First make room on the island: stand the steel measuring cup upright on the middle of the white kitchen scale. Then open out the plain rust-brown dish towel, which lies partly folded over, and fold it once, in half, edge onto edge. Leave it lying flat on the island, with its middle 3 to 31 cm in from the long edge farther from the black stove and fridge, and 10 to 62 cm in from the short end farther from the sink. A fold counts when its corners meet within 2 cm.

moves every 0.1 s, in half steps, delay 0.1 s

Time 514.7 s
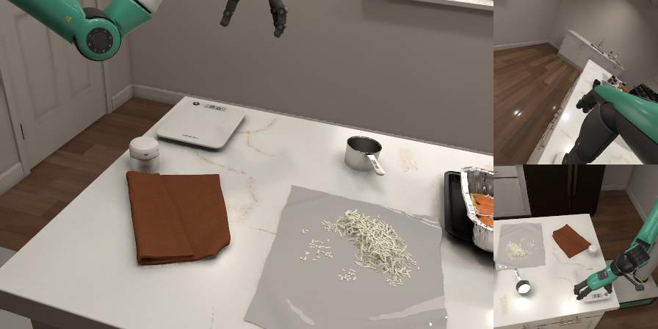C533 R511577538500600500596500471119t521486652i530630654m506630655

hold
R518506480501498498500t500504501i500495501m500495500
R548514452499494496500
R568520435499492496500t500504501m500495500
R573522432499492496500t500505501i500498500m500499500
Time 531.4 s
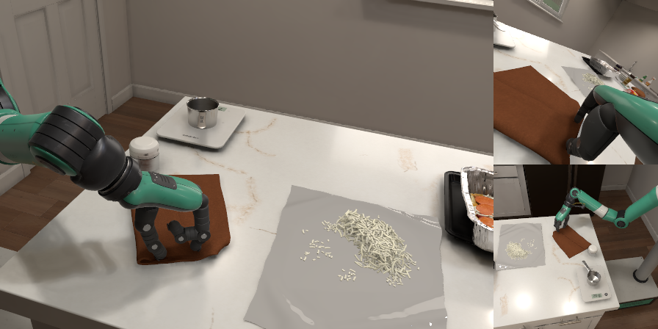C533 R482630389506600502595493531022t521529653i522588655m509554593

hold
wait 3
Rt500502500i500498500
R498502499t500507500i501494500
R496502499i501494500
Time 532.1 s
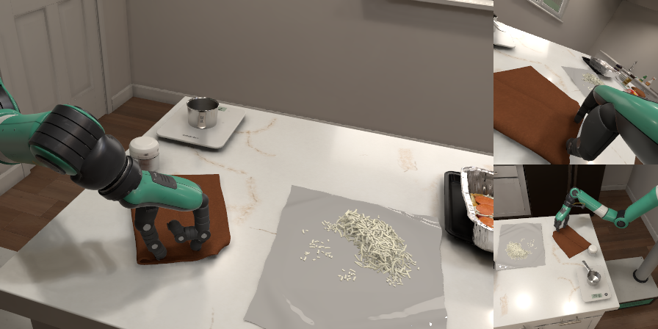C533 R482629389506600502595493531021t521529653i522587655m509554593

R494502498t500506500i501493500
R494502498501500498500t500505500i500494500
R492502498t500504500i501494500
R492504498503500497500t500505500i501494500
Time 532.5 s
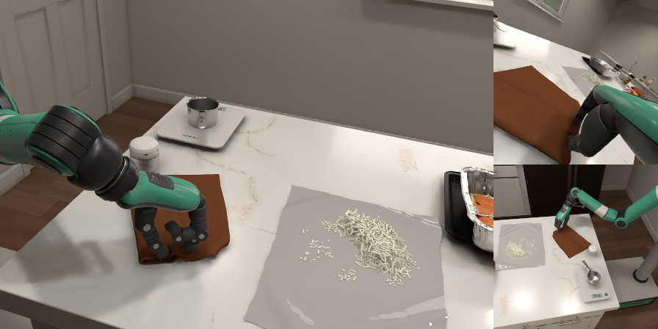C533 R481629389507600502595493531009t521537653i523578655m509554593

R492504498t500505500i501494500
R492502498501500496500t500505500i500494500
R494504498501500496500t500505500i500493500
R492504498502500494500t500505500i501492500
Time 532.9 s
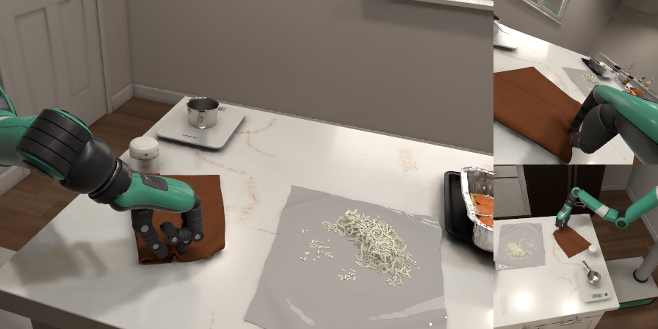C533 R479629388510599503595490531001t521543654i524573656m509554593

R492504498502500494500t500506499i501490498
R492504498502500494500t500506499i502489497
R490506497502500492500t500503499i501493498
R489506497503500490500t501509498i502489497m500500498
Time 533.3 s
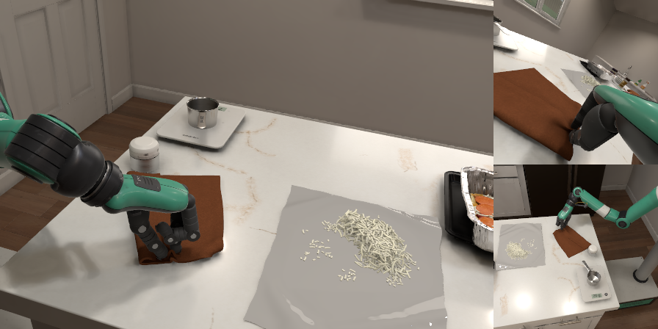C533 R478629388514599504594485531000t521544654i525567656m509554593

R492506498504500493500t502515496i503484495m500499496
Rt502517494i503481493
Rm500500496
R498504499t502516495m500500496
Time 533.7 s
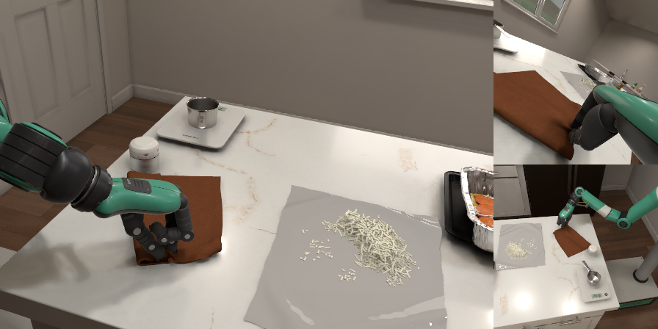C533 R477629388518598506593481530000t521545653i525567656m509553589

Rm500500496
Rm500500496
Rm500500496
Rm500500496
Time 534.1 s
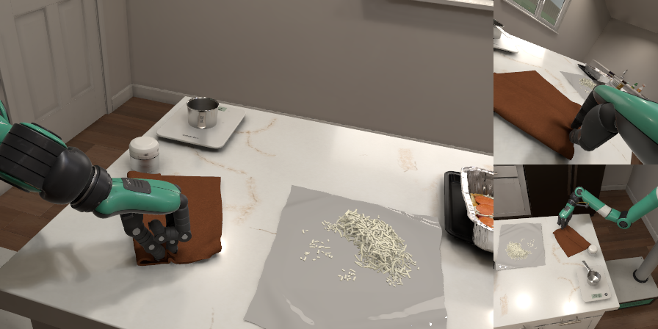C533 R477629387518598506593481530000t521546653i525567656m509554583

R500498500m500501497
R489482501501502490500m500501498
R476458503506506475500m500502498
R465446504508508467500
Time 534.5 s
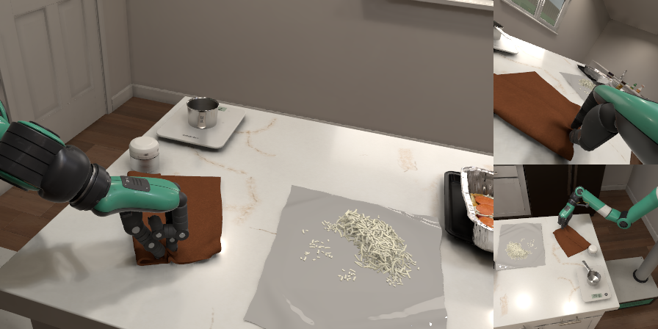C533 R476626388524597507593475529000t521546653i525567656m509555580

R461450505508508465500
R470466503506506475500
hold
hold
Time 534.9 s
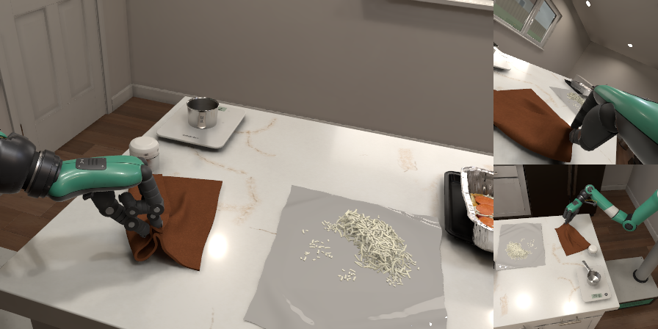C533 R470617389543590509587456523000t521546653i525567656m509556579

hold
R500498500501500498500
R504500499499500504500
R512506495497498518500
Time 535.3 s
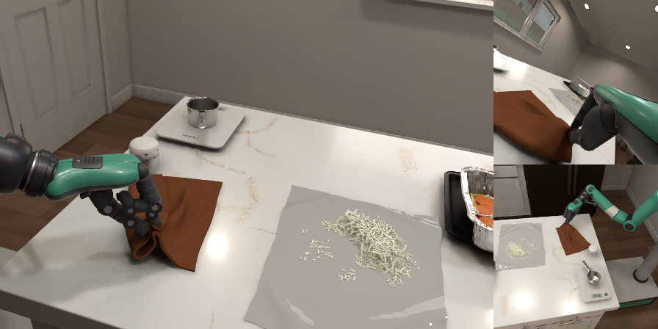C533 R470617389544589509587455523000t521546653i525567656m509556579

R521508494493498529500
R523506492493498531500
R521506492493498531500
R519506491493498531500
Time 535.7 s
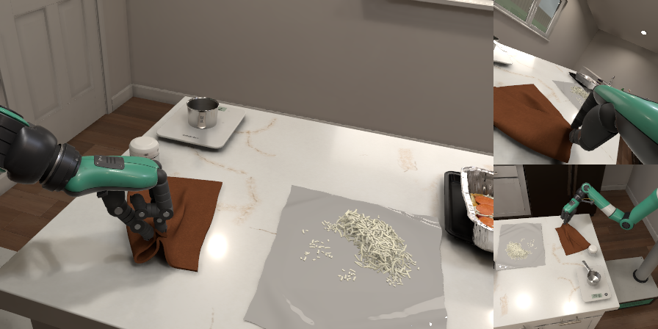C533 R474619387524597506593475526000t521546653i525567656m509556579

R520508489491498529500
R521510485493500525500
R520516481495500517500
R516520474
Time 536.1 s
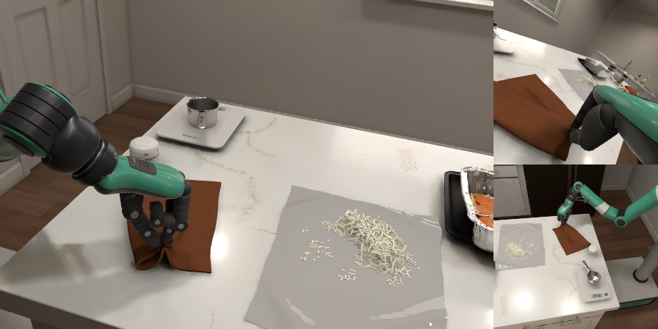C533 R477622384504600501596496527000t521545653i525567656m509556579

R515524471
R511524476
R506518485
R502508494
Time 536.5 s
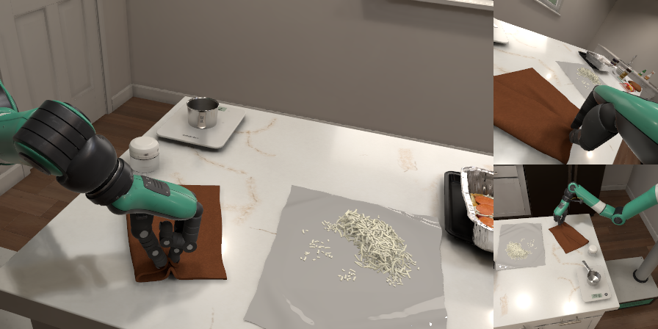C533 R480627379502600501596498528000t521545653i525567656m509556579

R501502498
hold
hold
hold
R500504500
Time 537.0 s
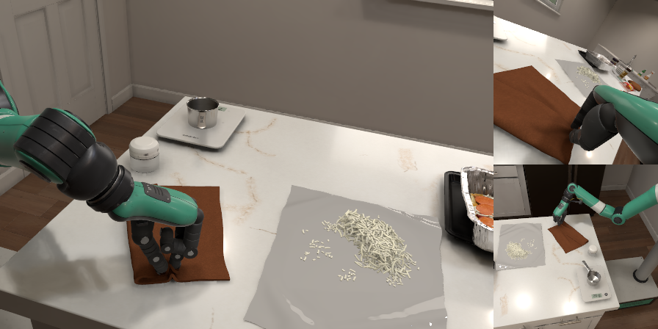C533 R480628378502600500596498527000t521545653i525567656m509556579

R500510500
R500512500
R500510500
R500512500
